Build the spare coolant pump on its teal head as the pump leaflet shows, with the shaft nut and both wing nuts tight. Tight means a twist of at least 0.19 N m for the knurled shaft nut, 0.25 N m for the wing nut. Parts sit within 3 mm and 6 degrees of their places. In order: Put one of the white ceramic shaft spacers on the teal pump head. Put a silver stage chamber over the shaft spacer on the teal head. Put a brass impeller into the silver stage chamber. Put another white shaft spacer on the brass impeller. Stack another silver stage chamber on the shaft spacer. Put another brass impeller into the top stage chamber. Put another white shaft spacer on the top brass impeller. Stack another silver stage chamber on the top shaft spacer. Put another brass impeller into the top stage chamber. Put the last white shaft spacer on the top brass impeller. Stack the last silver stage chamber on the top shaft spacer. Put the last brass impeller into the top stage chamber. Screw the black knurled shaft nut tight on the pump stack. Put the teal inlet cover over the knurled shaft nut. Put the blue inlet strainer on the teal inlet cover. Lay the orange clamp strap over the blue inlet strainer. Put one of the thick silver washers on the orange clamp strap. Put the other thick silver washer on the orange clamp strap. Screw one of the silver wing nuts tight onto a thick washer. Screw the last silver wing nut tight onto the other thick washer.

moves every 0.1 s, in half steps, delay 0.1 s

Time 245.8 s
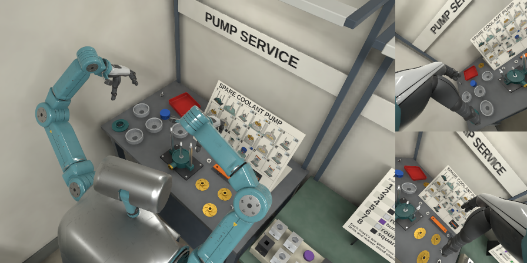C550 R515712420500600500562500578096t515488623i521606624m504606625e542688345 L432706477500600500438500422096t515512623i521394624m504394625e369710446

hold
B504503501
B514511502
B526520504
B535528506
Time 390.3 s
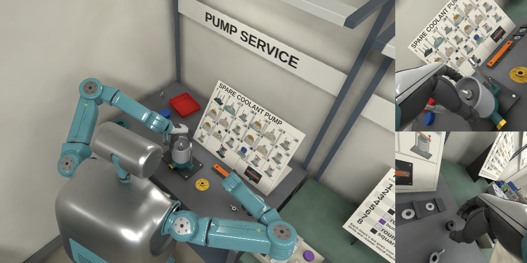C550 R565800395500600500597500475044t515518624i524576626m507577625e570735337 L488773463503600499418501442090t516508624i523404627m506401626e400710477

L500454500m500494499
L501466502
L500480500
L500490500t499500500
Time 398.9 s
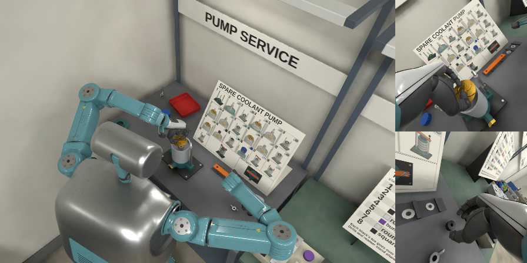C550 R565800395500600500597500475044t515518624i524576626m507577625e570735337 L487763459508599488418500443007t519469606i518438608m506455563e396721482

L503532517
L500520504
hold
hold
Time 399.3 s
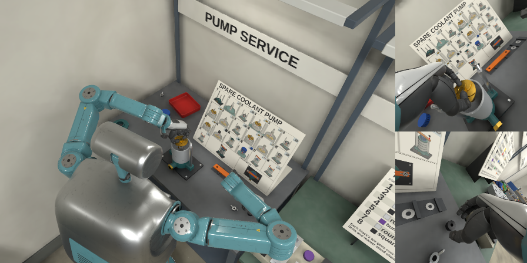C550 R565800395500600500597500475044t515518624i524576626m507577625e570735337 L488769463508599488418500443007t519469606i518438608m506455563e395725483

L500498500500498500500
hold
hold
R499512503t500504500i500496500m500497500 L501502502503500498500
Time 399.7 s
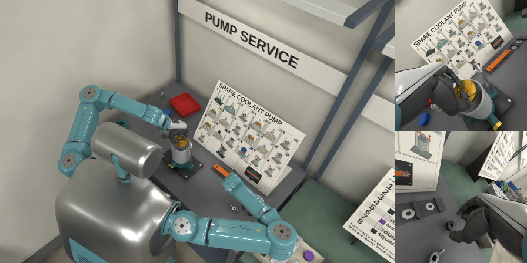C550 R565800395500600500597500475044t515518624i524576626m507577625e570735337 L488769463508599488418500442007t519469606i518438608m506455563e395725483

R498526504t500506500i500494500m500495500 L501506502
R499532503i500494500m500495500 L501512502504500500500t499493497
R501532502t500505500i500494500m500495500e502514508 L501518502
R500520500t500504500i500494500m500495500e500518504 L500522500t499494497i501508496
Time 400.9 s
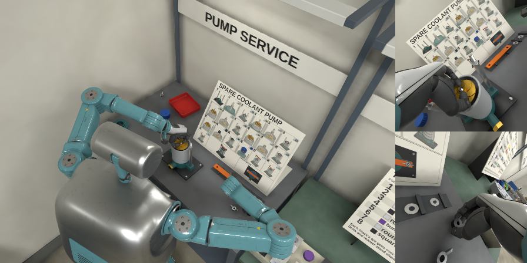C550 R565807395500600500597500475020t515526625i524562626m507560626e570738339 L488776463509599491418502442007t518469606i518438608m506455563e396728483

Rt501514497i499493498
Rm499497499
hold
Rt502512497i498493498m500496499
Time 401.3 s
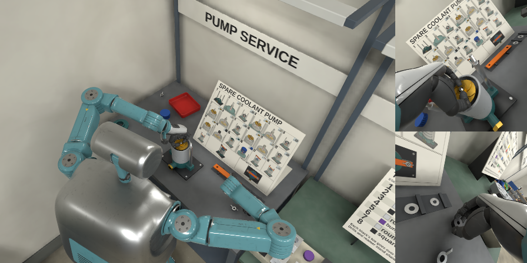C550 R565807395500600500597500475018t514529625i525561626m506561625e570738339 L488776463509599491418502442007t518469606i518438608m506455563e396728483

R500498500i498492498 Lt500497499i501504498
R500496500t503512497 L500500500500498500500t499500500i500501500
R500488500 Lt500501500i500499500
R500476500t502513497 L500500500500500500500t500502500i500498500
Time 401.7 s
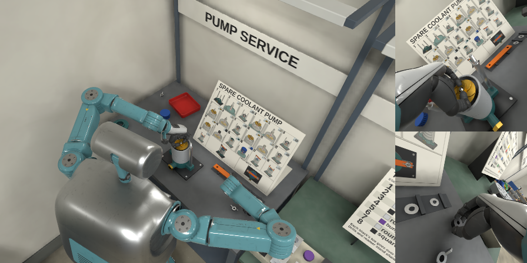C550 R565807395500600500597500475018t514529625i524562626m507561625e570738339 L488776463509599491419502442008t518469607i518437609m506455563e396728483

R494468510500496500500i499491497m499496498 L500492500500502500500t500503500i500498499
R486464524500490500500 L500478500t499506500i499494499m500501504
R477462539500480500500 L499460503t499505501i499494500m500502507
R471464549500470500500t502514496 L495440507500502500500t499503500m500502507
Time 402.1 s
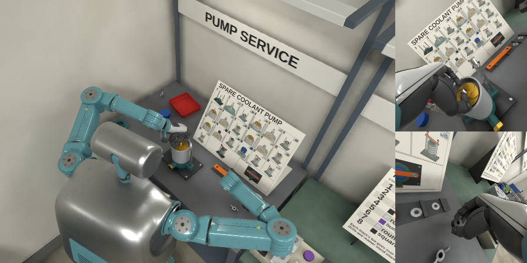C550 R563800399500600500598500480017t514529625i525561626m506561625e570736340 L488773463509599491418502442015t517474607i517433608m506456565e396728483

R468468556500464500500i498491497 L487434514501504502500t500501500m500500506
R465470560500462500500t503514496 L480440525504504502500m500499505e471468494
R465472562500462500500t503514496m500496498e498470545 L470456540504506502500
R466472561500462500500e496470544 L461468555502506503500
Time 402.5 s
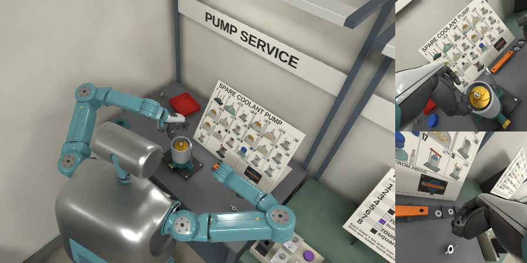C550 R556793411500600500600500506017t514529625i525561626m506561625e571731349 L485760467508599493417502444018t517476607i517430608m506457573e392722482

R466472561500462500500e493472539 L450480569502506503500
R465474560500462500500 L443492577505508504500
R464474561501462502500 L439506582505510504500
R464474561501462502500 L437514586505508504500
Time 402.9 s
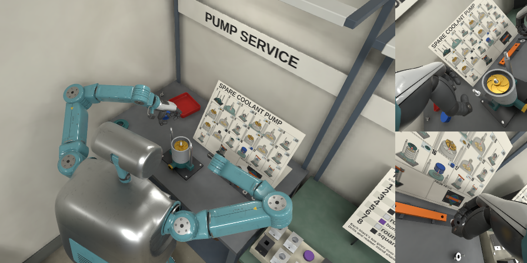C550 R549787424500600500594500533017t515529625i525561626m506561625e569725358 L474757482505600495414502449018t517476607i517430608m506456574e380722482

R465474562500462500500 L435518587505508504500
R464476561500462500500 L436522584505508504500
R463474559501462502500 L439526582505508504500e457518490
R462474557501462502500 L444528574505508504500
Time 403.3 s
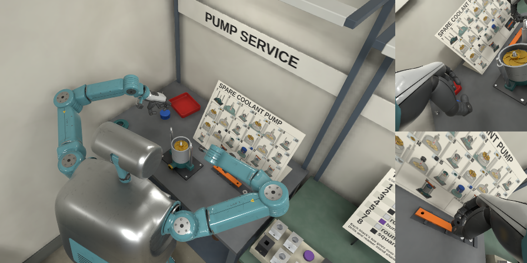C550 R541782437500600499581500558017t515529625i525561626m506561625e567721366 L460761501502600497411501454018t517476607i517430608m506456574e369729481

R461472555502462499500 L455530558505506504500
R457472553502462499500i497490497m500496499e485480530 L471530538
R456470551501462502500 L488520519
R454466548501462502500 L497508506
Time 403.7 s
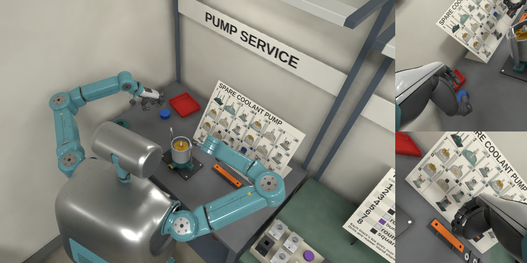C550 R532776448501600500562500578017t515529625i524562626m506561625e564718372 L452767512500600500409500458018t517476607i517430608m506456574e363732479

R452466544501462502500
R451466543500462500500
R448464537500462500500
R445460532503462501500
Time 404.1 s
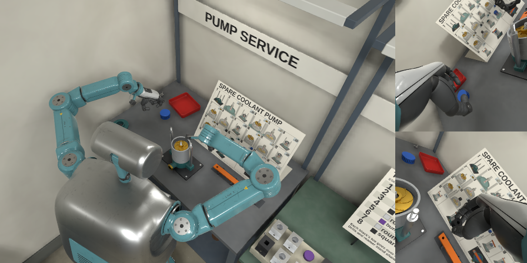C550 R522769458500600499538501593017t515529624i524562626m506561625e561715379 L452768512500600500409500458018t517476607i517430608m506456574e363733479

R442460524503462501500
R441460518500462500500e482480517
R439458510500462500500
R438458504500462500500
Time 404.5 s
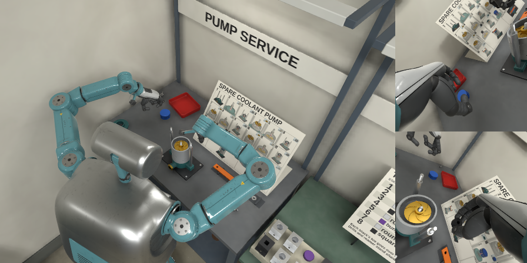C550 R509760463500600500511500599017t515529624i524562626m506561625e557712384 L452768512500600500409500458018t517476607i517430608m506456574e363733479

R437464500501462502500
R436474501501464502500
R439492499500466500500
R446510499500470500500
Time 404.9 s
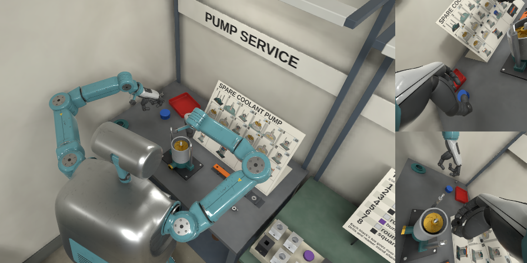C550 R496754463500600500483500599017t515529624i524562626m506561625e554709388 L452767512500600500409500458018t517476607i517430608m506456574e363733479

R458528499499472503500
R474546499498470501500
R486552499500476500500
R493544500500486500500
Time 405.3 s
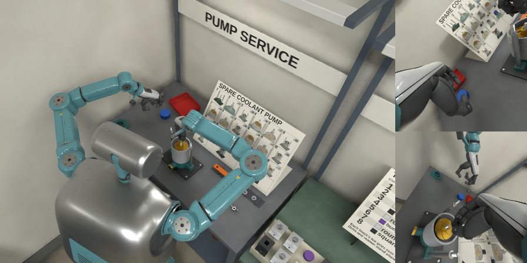C550 R488761463500600499463501593017t515529624i524562626m506561625e553714392 L452767512500600500409500458018t517476607i517430608m506456574e363733479

R497528499t501514496i499489496e504512502
R500512500
hold
hold
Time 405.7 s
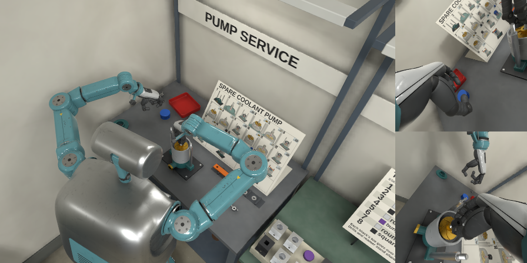C550 R488766463500600500459501591017t514529624i525561626m506561625e553717394 L452767512500600500409500458018t517476607i517430608m506456574e363733479

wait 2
Lt500501501i500499502m500500501
Lt501506508i500492510m500499512
Lt501518516i502479516m499490532
Lt501528515i503470512m499461546
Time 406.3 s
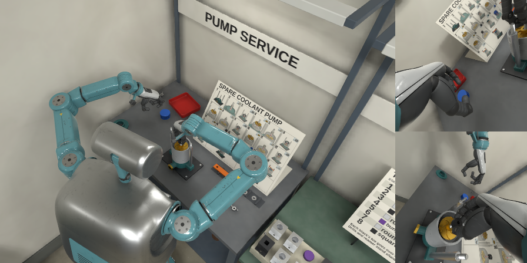C550 R488766463500600500459500591017t513529624i525561626m506561625e553717393 L452768512500600500409500458025t517480612i516424616m506457582e363733479

Lt498528507i505475504m501441536
Lt499517501i506488500m501456517
Rt504514496 Lt498507500i504496500m501475502
Lt499503499m501489499
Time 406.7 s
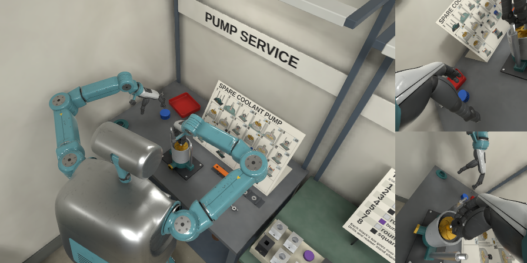C550 R488766463500600500459500591017t513529624i525561626m506561625e553717393 L452768512500600500409500458096t517510624i523395624m506402626e363733479

hold
Lm500497500
hold
Lt499499501m500501500
R499504503 L492504502t499488502i500506501m500507500
R501508506 L481510504t500483501i500511501m500512500
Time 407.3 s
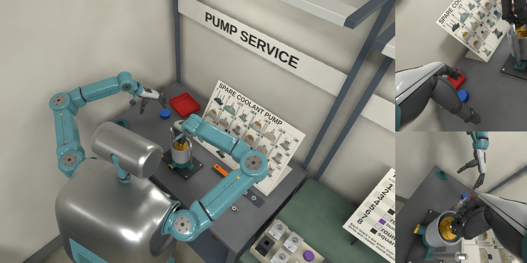C550 R488766463500600500459500591017t515529624i525561626m506561625e553717393 L452767512500600500409500458096t516512623i524394624m506394625e363733479

R501514506 L474514503500490500500i500512500m500512500
R502518503 L474514503500478500500t500497500i500511500m500512500
R500518500 L471514503500470500500t500497500i500505500m500505500
R500518500 L470516504500464500500i500501500m500501500
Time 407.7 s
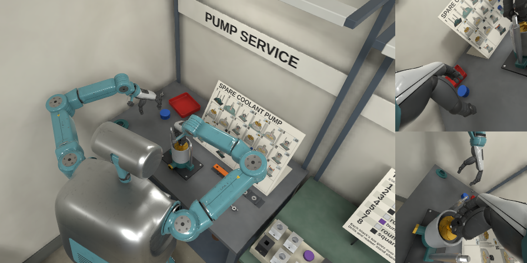C550 R488769464500600499459501591017t515529624i525561626m506561625e553718394 L447770513500600500413500451072t515496624i523409625m506408625e359734478

R500512500 L468518505500462500500t500493500i500501500m500499500
R500506500i497489496 L468518505500462500500t500499500i500502500m500503500
L470516504500462500500t500496500i500503500
L469516506500462500500t500502500i500501500
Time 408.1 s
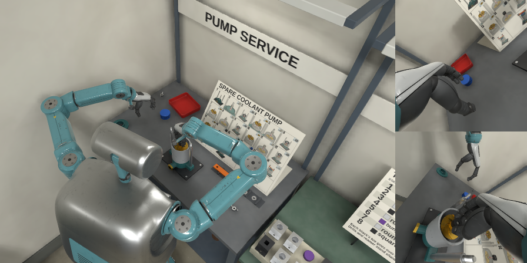C550 R488771464500600500459500591017t514529624i525561626m506560625e554720395 L441773514500600500429500429066t515492624i523411625m506410625e354735475

L469518506500462500500
L470518504500462500500e490500494
L470516504501464502500e493496495
L471516505501464502500
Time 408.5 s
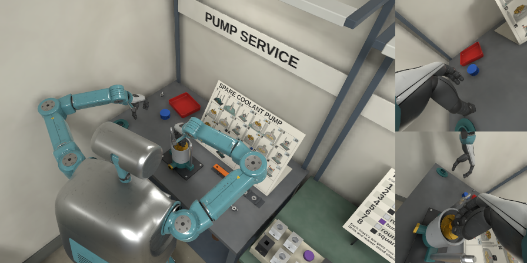C550 R488771464500600500459500591017t514529624i524561626m506560625e554720395 L434777515501600500452500412066t515493624i523413625m506413625e351736474

L470518504500462500500
L468520505500462500500
L468518505500462500500
L468516505500462500500
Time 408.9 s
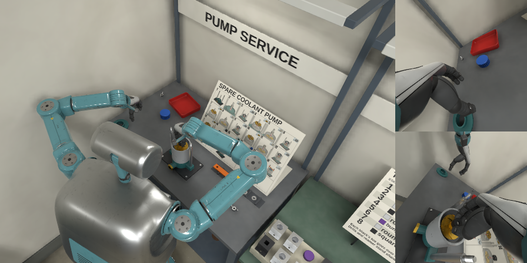C550 R488771464500600500459500591017t514529624i524561626m506560625e554720395 L428781516500600500477500403066t515493624i523413625m506413625e350737473

L470518504500462500500
L471518505498464501500
L471518505499464503500
L471518505501462502500
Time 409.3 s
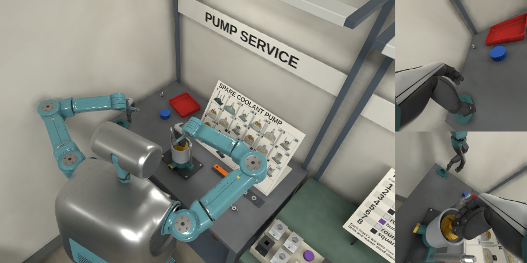C550 R488771464500600500459500591017t514529624i524561626m506560625e554720395 L421785517501600500505500400066t515494624i523413625m506413625e350738473

L470520504500462500500e504500502
L470518504500462500500
L471518505500462500500
L473520504500462500500
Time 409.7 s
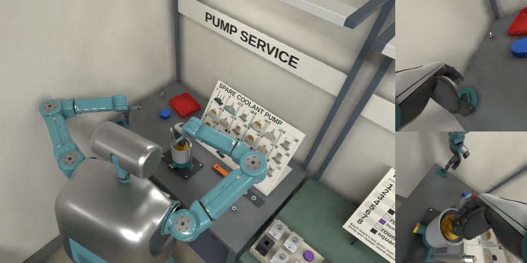C550 R488771464500600500459500591017t514529624i524561626m506560625e554719395 L415788518501600500532500405066t515494624i523413625m506413625e351738474

L473520504501462502500
L471520503501464502500
L473520504500464500500
L474520503500466500500
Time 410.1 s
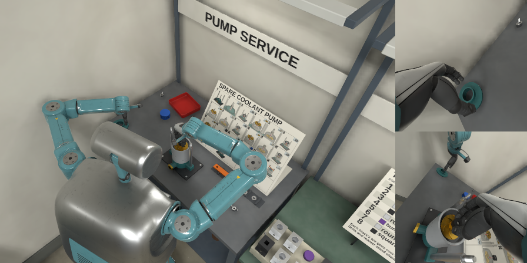C550 R488771464500600500459500591017t514529624i524561626m506560625e554719395 L409793519500600501557501418066t515494624i523413625m506413625e353740475

L479522503498476501500
L483522503498488501500
L488518503500496500500
hold
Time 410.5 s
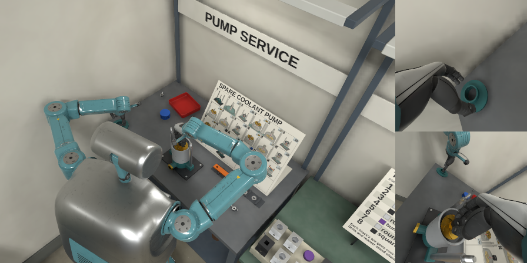C550 R488771464500600500459500591017t514529624i524561626m506560625e554719395 L404797519500600500571500429066t515494624i523413625m506413625e354742475

hold
L500500500
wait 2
R500502500500538500500
R502502499500578500500
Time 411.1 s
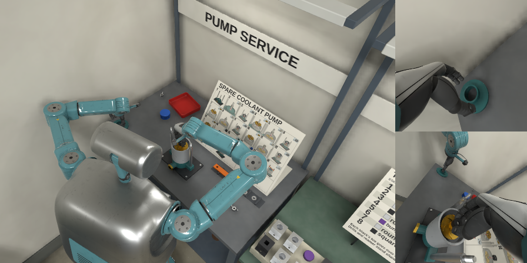C550 R488771464500600500459500591017t514529624i524561626m506560625e554719395 L403798520500600500571500430066t515494624i523413625m506413625e353743475

R502502499502596499500
R502502499502600499500e438458541
R502502499500602500500 Le501492502
R502502499500598500500
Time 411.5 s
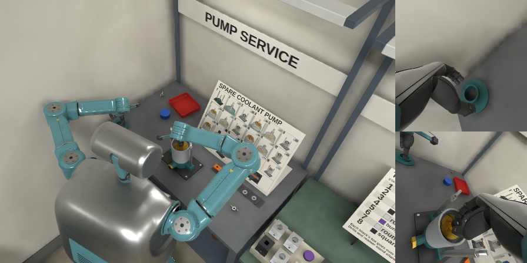C550 R488771464500600500520500598017t514529624i524561626m506560625e545712400 L403798519500600500571500429066t515494624i523413625m506413625e353743475

R501500497499564498500
R500500500499526498500
hold
hold
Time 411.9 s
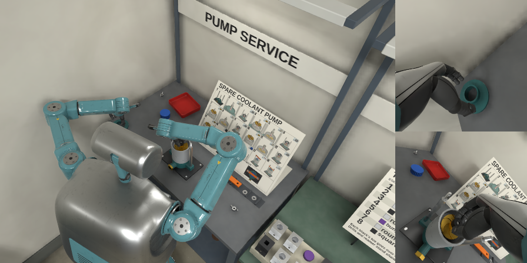C550 R488771463500600500563500578017t514529624i524561626m506560625e534708407 L403798520500600500571500429066t515494624i523413625m506413625e353742475

hold
R509498511509500492500t502508498i499494498m500499499
R516496523516500488500t500501500i500499500m500499500
R511496531513500490500t500501500i500503501m500502501
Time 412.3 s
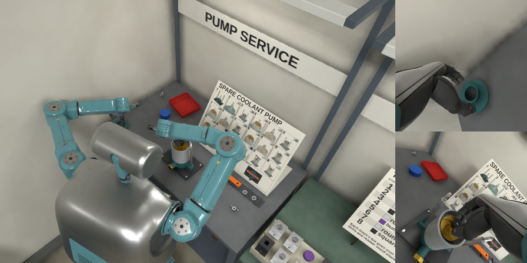C550 R489771464503600504563495578020t514524625i523558625m506559624e534708407 L403798519500600500571500429066t515494624i523413625m506413625e353742475

R503500533507500496500t501505499i501505501m500503501
R503502533t503509499i500505500m500504500
R510502533t503512499i500504500m500504500
R522504526t501510498i500509500m500509500
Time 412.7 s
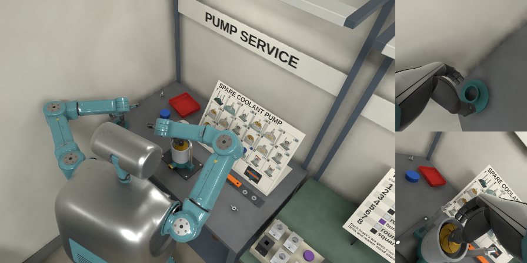C550 R489770470506600508562490578035t516513626i524563625m506563625e531708409 L403798519500600500571500430066t515494624i523413625m506413625e353742475

R529502518t498503498i500513500m500513500
R530500503t496495498i500513500m500513500
R526500494t495492499
R520502483t494492500m500504500
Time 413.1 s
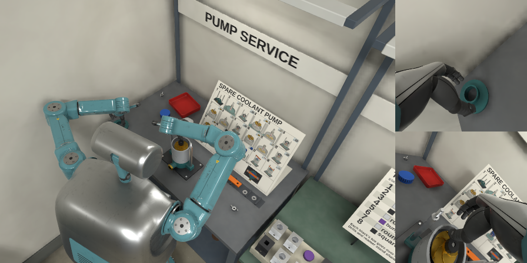C550 R494770473506599508563490577042t519520623i524577626m506577625e533709408 L403798520500600500571500429066t515494624i523413625m506413625e353742475

R515502475t493490500
R506502471t493489501
R495502471t495487501
R481502476t498488501
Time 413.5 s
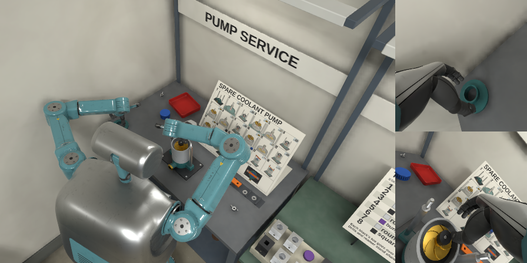C550 R497770469506599508563490577048t512516623i524579626m506579625e537708405 L403798520500600500571500429066t515494624i523413625m506413625e353742475

R477502484t501492500e488488503
R476500495t503502500
R474500503t504506500
R479500515t503507500
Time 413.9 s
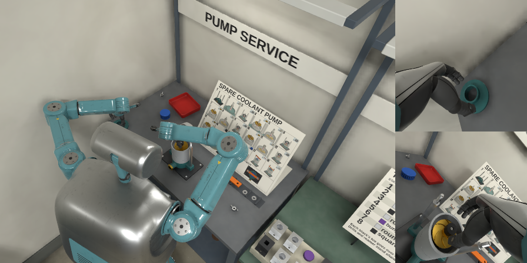C550 R492770466506599508562490577056t513509624i524579626m506579625e535706406 L403798519500600500571500430066t515494624i523413625m506413625e353741475

R485500522
R496500525t503506501
R506500526t502507500
R517500525t502509500
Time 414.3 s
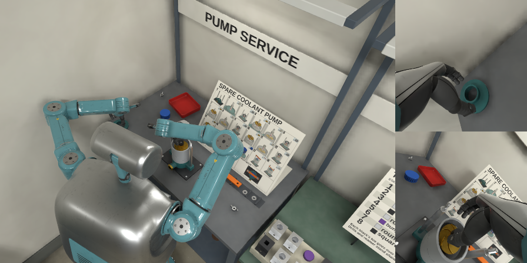C550 R489770470506600508562490578056t515508624i524579626m506579625e531707408 L403798519500600500571500429066t515494624i523413625m506413625e353741475

R524500518t500511500
R532500507t498510500
R532500495t495508500
R526502485t493503499
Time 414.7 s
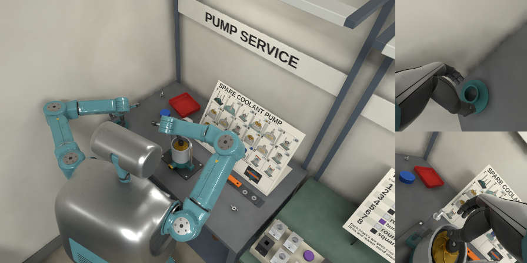C550 R494770473506599508563490577046t521519625i524579626m506579625e533708408 L403798520500600500571500429066t515494624i523413625m506413625e353741475

R518502476t492499500
R507502473t494496500
R497502471t495493500
R485500479t498492500
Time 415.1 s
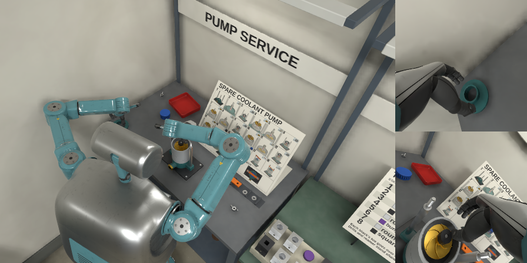C550 R497771468506599508563490577043t513521624i524579626m506579625e537708405 L403798520500600500571500429066t515494624i523413625m506413625e353741475

R479500487t500492500
R475500496t502494500
R474500503t503496500
R477500516t505498501
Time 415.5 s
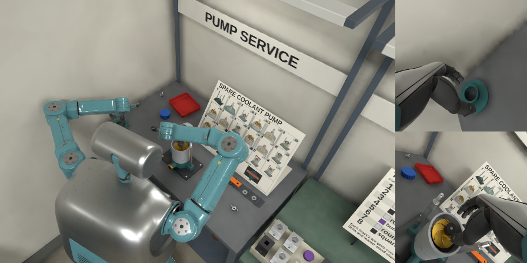C550 R492771466506599508562490578052t510512624i524579626m506579625e535707406 L403798519500600500571500429066t515494624i523413625m506413625e353741475

R484500523t505500501
R495500526t505503501
R506500526t505506500
R519500524t503508500
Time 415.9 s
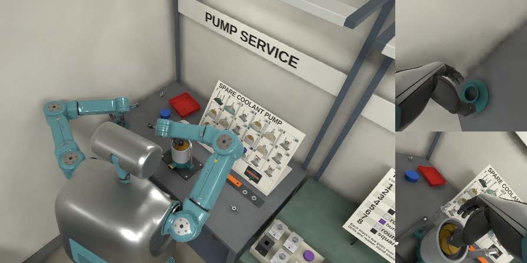C550 R489771470506600508562490578057t516508625i524579626m506579625e531707409 L403798519500600500571500430066t515494624i523413625m506413625e353741475

R525500515t501508500
R529500506t498509500
R530500496t495508499
R528500484t492506499
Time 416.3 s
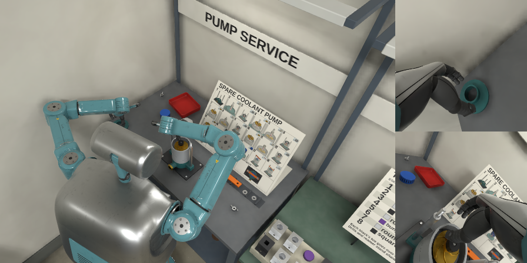C550 R493770473506599508563490577049t523515625i524579626m506579625e533708408 L403798520500600500571500429066t515494624i523413625m506413625e353741475

R521502476t491502499
R509502472t491497500
R497502471t493494501
R484502477t496492501
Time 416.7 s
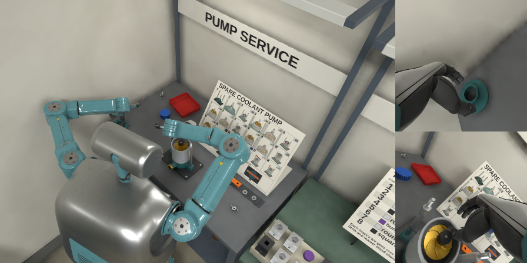C550 R497770469506599508563490577042t513522623i524579626m506579625e537708405 L403798520500600500571500429066t515494624i523413625m506413625e353741475

R480500486t499493501
R475500496t501494500
R474500503t503495500
R482500506t505497500
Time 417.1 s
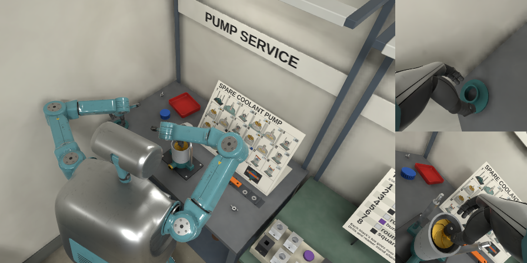C550 R492771466506599508562490577051t509513624i524579626m506579625e535707406 L403798519500600500571500429066t515494624i523413625m506413625e353741475

Rt506499500
Rt505502500
Rt504503500
R500500500t503504500
R497500506
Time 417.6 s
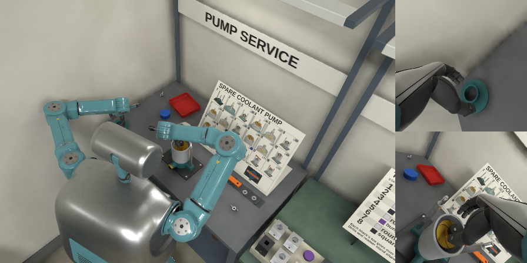C550 R491771467506599508562490577054t515510624i524579626m506579625e533707407 L403798519500600500571500429066t515494624i523413625m506413625e353741475

R493500516500496500500t502505500
R494500525500494500500t502506501
R499500531500494500500
R509500527500496500500t502509500
